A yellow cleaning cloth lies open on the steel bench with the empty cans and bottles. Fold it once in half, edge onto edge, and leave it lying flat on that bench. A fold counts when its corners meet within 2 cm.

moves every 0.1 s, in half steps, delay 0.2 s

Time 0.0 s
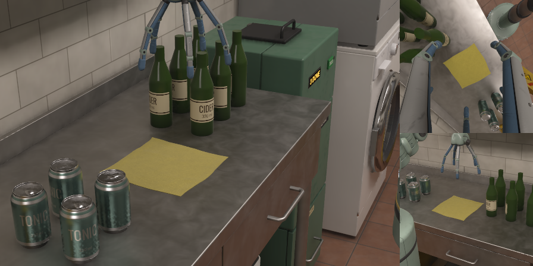C524 R492611603500600500457500410182t500400692i595469692m559581692r441581692l405469692e539526584

hold
R506508500t500506500i494502500m497495500r503495500l506502500
R515520501500502500500t500512500i489504500m493491500r507491500l511504500
R525532502500506500500t500511500i489503500m493491500r507491500l511504500
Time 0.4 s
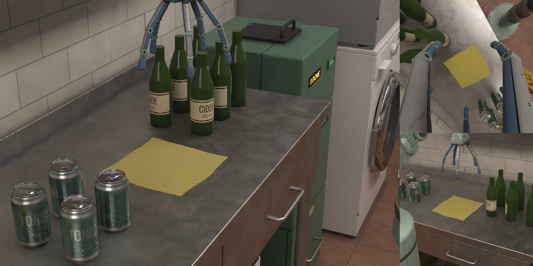C524 R493612603500600500456500410179t500404692i591470692m556578692r444578692l409470692e540526584

R531540502500506500500t500508500i490503500m494491500r506491500l510503500
R534544501500506500500t500506500i490503500m494491500r506491500l510503500
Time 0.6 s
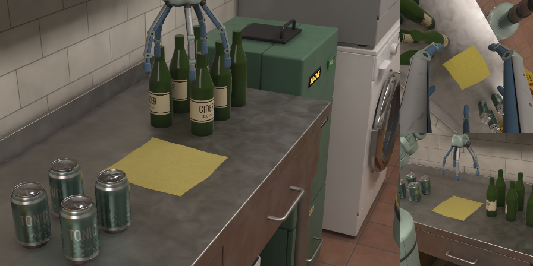C524 R496616604500600500454500411163t500412692i583473692m551571692r449571692l417473692e541525584

R535546501500506500500t500505500i490503500m494491500r506491500l510503500
R535544503500506500500t500506500i490503500m494491500r506491500l510503500
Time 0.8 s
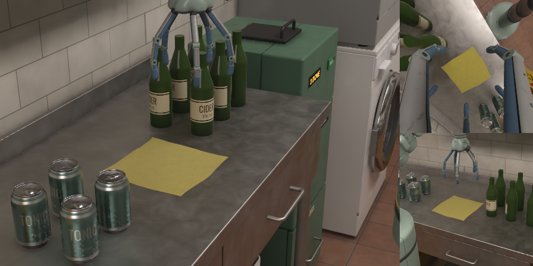C524 R500621604500600500452500412150t500416692i576475692m547565692r453565692l424475692e543524583

R535546503500506500500t500507500i490503500m494491500r506491500l510503500
R534550501500506500500t500508500i490503500m494491500r506491500l510503500
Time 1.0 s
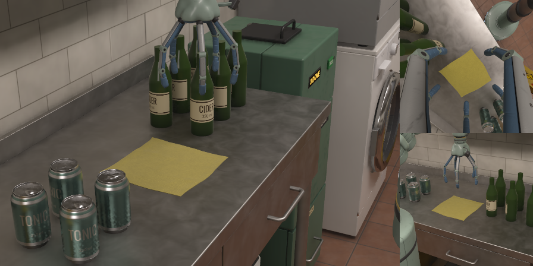C524 R502624604500600500451500413142t500419692i572477692m544561692r456561692l428477692e545523584

R531550502502508501500t500509500i489503500m493491500r507491500l511503500
R529550501502508501500t500509500i489503500m493491500r507491500l511503500
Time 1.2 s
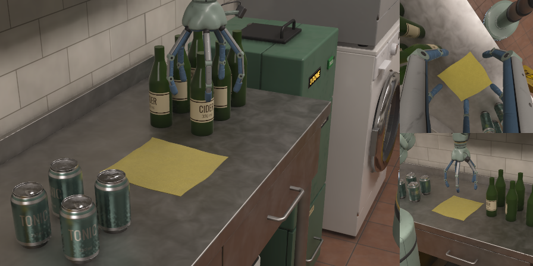C524 R507631604500600500448500414126t500426692i564479692m539554692r461554692l436479692e546524584

R527548503500506500500t500509500i489504500m493491500r507491500l511504500
R525550500500506500500t500509500i489504500m493491500r507491500l511504500
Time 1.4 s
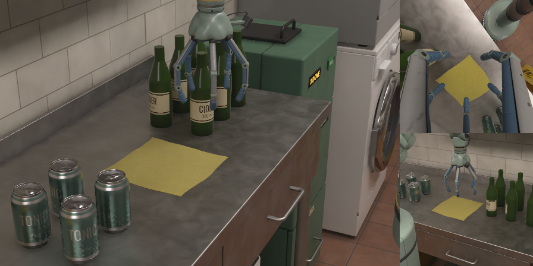C524 R509635604500600500446500416115t500430692i558481692m536549692r464549692l442481692e547526584

R523552501500506500500t500509500i489504500m493490500r507490500l511504500
R521554501500506500500t500510500i489504500m493490500r507490500l511504500
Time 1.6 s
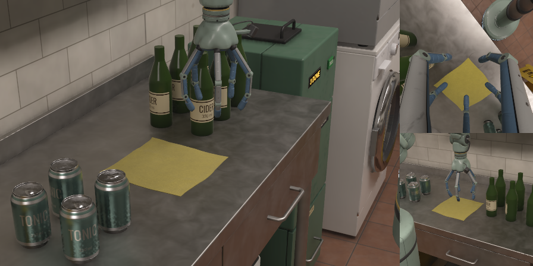C524 R512642605500600500444500417098t500438692i550484692m531542692r469542692l450484692e547528585

R518556502500506500500t500510500i488504500m493490500r507490500l512504500
R515554501502506501500t500511500i488504500m493490500r507490500l512504500
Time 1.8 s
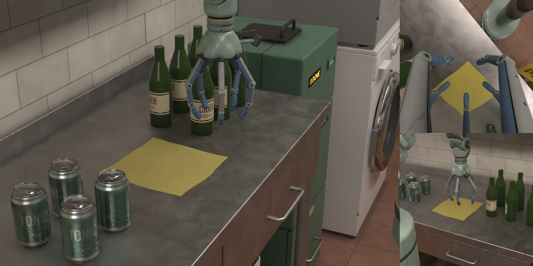C524 R514648605500600500442500418083t500444692i543486692m526536692r474536692l457486692e547531586

R515556501500506500500t500512500i488504500m493490500r507490500l512504500
R510554501500506500500t500512500i488504500m492490500r508490500l512504500
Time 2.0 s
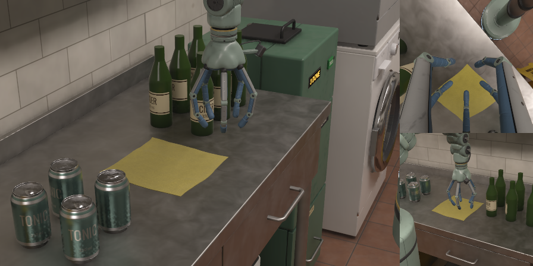C524 R516652605500600500441500419072t500450692i537488692m523531692r477531692l463488692e546535587

R506550502500506500500t500512500i488504500m493490500r507490500l512504500
R504540499502506501500t500513500i494502500m496495500r503495500l506502500
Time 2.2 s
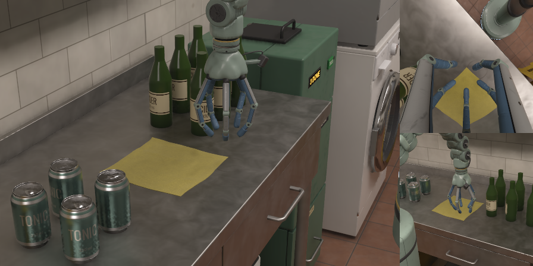C524 R517659605500600500439500421052t500460692i527491692m517523692r483523692l473491692e545539589

R503532499t500513500i496501500m497497500r503497500l504501500
R503522499t500504499i498501499m498498499r502498499l502501499
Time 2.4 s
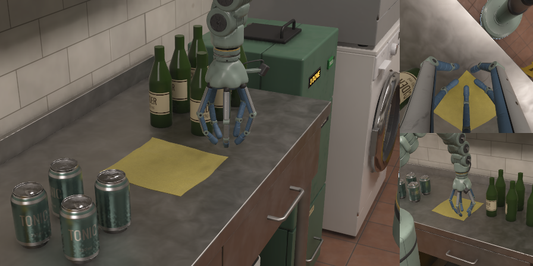C524 R517663605501600500438500422042t500466692i523493692m514519692r486519692l477493692e545542589

R500510500t500508497i486505495m491488495r509488495l514505495
Rt500504500i499500500m500499500r500499500l501500500
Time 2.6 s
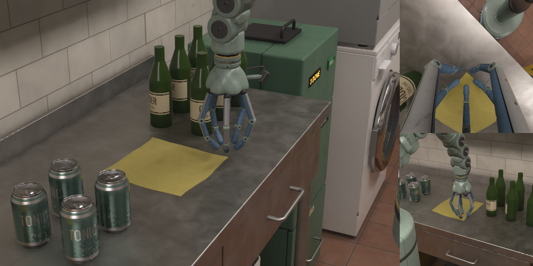C524 R517665605500600500437500422036t500473692i522493692m513518692r487518692l478493692e544544589

Rt500503501
Rt500498501i506498502m504505502r496505502l494498502
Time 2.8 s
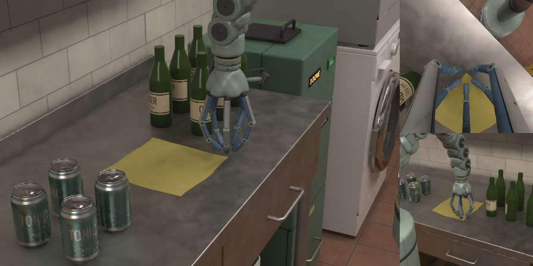C524 R517665605500600500437500422023t500477690i514495689m509512689r491512689l486495689e544544589

Rt500501500i503499500m502502500r498502500l497499500
R500504500i501500500m501501500r499501500l499500500
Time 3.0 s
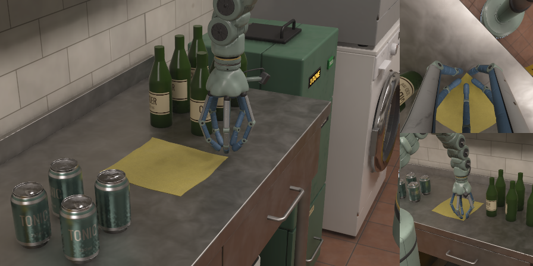C524 R517665605500600500437500422031t500476691i520493691m512517691r488517691l480494691e544544589

R498508499
R498508499
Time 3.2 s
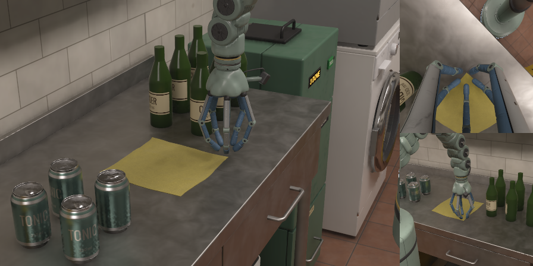C524 R517666605500600500437500422032t500477691i521493691m513518691r487518691l479493691e544545589

R498508499
R498508499497502501500
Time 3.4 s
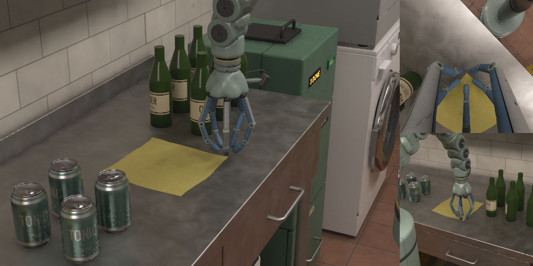C524 R517667605500600500437500422032t500478691i521493691m513518691r487518691l479493691e544545589

R498508499
R498510499500500500500
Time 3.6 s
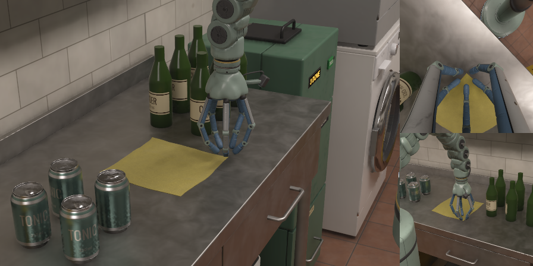C524 R517668605500600500437500423032t500478691i521493691m513518691r487518691l479493691e544546590

R499512497
R500512500
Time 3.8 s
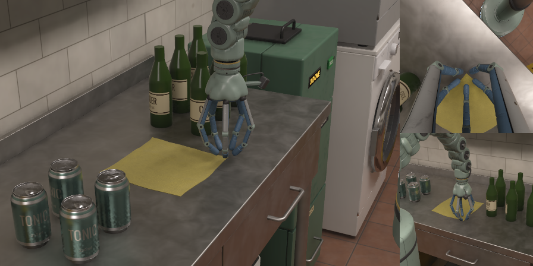C524 R517668605500600499437499423032t500478691i521493691m513518691r487518691l479493691e543547590

R502512501
R502512501
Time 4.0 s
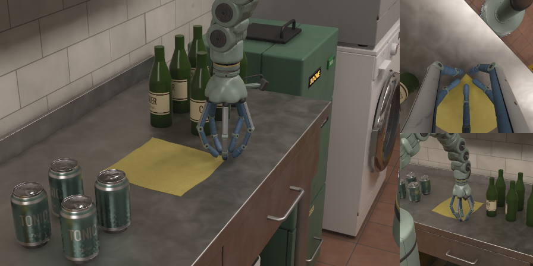C524 R517670604500600500437500422032t500478691i521493691m513518691r487518691l479493691e543548590

R500512500
R500500500
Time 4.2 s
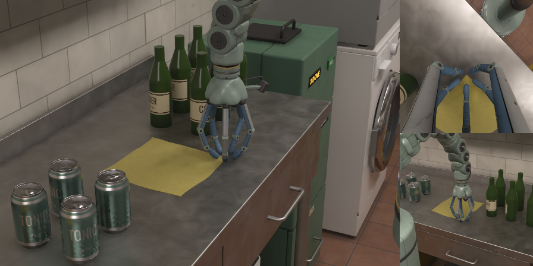C524 R517671605500600500437500423032t500478691i521493691m513518691r487518691l479493691e543549590

hold
hold
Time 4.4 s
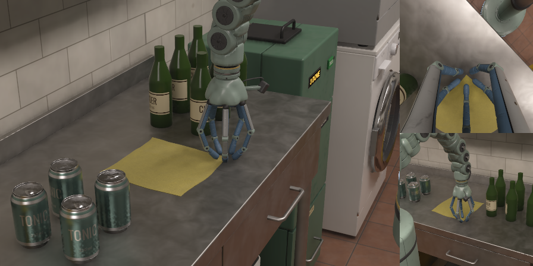C524 R517671605500600500437500423032t500478691i521493691m513518691r487518691l479493691e543549590

hold
hold
